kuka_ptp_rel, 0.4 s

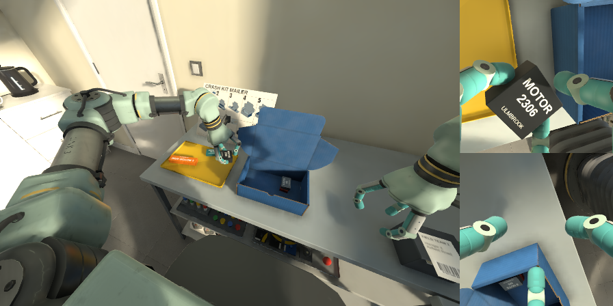R joints 126 48 -119 122 -98 92 91, 403 -233 1049, 0 0 -100, -61 80 0, 59, tips 0 -38 147, 33 19 147, -32 19 147. L joints 98 50 -101 100 -102 78 -38, 533 218 975, 13 -30 -95, 42 -85 32, 45, tips 0 26 143, 30 -12 145, -31 -12 145. Torso joints 370. Base. Head 22 42. Camera 103 33 1411, 68 28 -67, 38 -92 0

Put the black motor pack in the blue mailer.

R: GRIP(59.2)
L: PTP_REL {A1 -0.37, A2 -13.27, A3 0.62, A4 4.67, A5 -20.08, A6 4.99, A7 50.82}
L: GRIP(30.7)
